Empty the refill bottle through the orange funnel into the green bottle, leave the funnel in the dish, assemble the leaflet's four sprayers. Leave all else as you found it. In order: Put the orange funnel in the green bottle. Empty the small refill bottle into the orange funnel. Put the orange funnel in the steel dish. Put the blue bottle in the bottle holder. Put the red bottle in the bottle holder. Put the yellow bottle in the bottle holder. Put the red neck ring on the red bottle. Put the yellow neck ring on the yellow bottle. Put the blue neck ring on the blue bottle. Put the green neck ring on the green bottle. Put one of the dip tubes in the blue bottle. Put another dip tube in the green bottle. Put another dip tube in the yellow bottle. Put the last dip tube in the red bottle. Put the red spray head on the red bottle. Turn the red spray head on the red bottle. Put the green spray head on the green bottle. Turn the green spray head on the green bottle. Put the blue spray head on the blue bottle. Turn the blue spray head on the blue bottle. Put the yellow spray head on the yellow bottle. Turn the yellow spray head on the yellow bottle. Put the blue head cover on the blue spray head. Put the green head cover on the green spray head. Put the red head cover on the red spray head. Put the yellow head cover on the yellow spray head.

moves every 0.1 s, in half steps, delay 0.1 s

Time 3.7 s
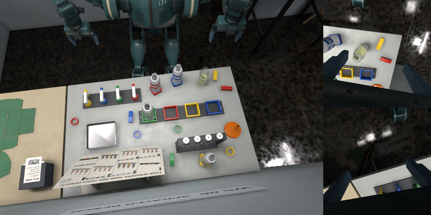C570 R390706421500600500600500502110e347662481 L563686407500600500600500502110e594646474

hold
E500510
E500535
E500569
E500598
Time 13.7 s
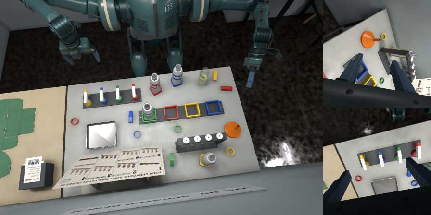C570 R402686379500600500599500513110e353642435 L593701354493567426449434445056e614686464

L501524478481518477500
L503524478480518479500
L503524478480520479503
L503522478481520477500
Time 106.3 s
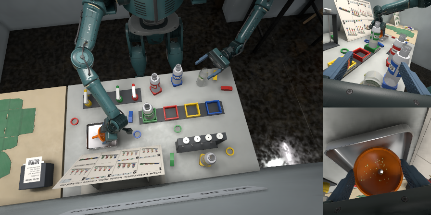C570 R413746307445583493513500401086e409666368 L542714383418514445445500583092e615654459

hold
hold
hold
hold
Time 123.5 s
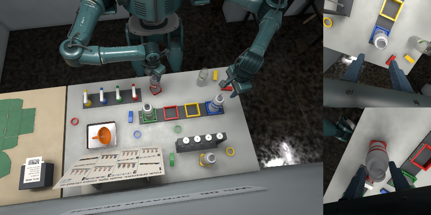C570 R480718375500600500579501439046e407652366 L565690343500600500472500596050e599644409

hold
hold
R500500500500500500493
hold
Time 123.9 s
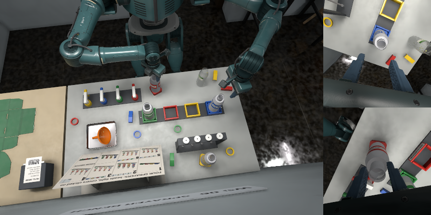C570 R480718375500600500579501439035e407652366 L565690343500600500472500596050e599644409

R500500500500500500493
hold
R500500500500500500493
hold
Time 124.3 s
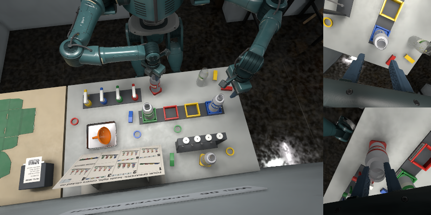C570 R480718375500600500579501439027e407652366 L565690343500600500472500596050e599644409

hold
hold
hold
R502496498500502500500
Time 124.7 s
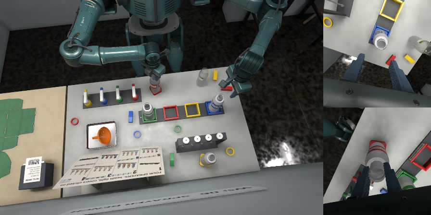C570 R480718375499600500579501439027e407652366 L565690343500600500472500596050e599644409

R502490498500506500500
R502480498500510500500
R500472498500514500500
R503462494500520500500
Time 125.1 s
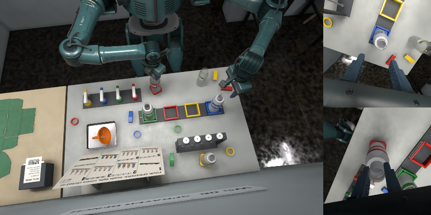C570 R481715375499600500576501434027e407651366 L565690343500600500472500596050e599644409

R503458492500526500500
R505462491500528500500
R507468489500530500500
R510474485500532500500
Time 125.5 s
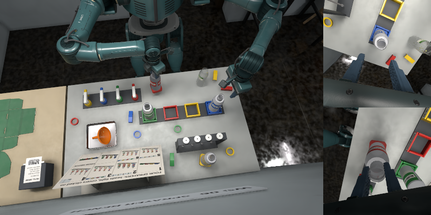C570 R481707374500600501562501421027e407647366 L565690343500600500472500596050e599644409

R512482483500532500500
R513490479500532500500
R513496477500534500500
R515498478498536500500
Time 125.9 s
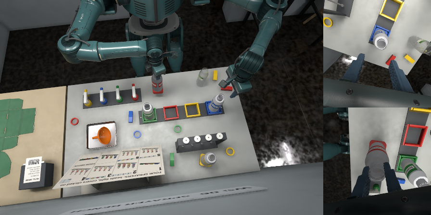C570 R484703370500600501541501409027e409645366 L565690343500600500472500596050e599644409

R515498478498534500500
R515498478500534500500
R515498478500534500500
R515496478500534500500
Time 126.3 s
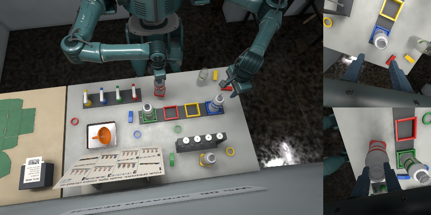C570 R487703365500600501516501401027e412645365 L565690343500600500472500596050e599644409

R515496478498534500500
R515496478498536500500e512492500
R515498480500534500500 Le500496500
R515498478500534500500
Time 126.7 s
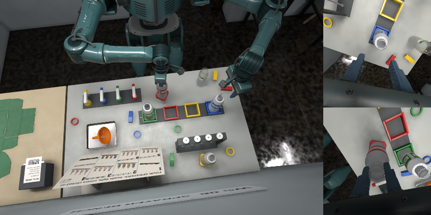C570 R490703360500600500490500400027e415644365 L565690343500600500472500596050e599644409

R515498476500534500500
R515500478500534500500
R515498478500534500500
R513496475498536500500
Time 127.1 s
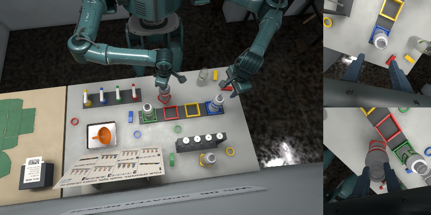C570 R494702355500600501466500406027e419643365 L565690343500600500472500596050e599643409

R513496477498536500500
R515496478500534500500
R515498476500534498500
R515498476500534498500
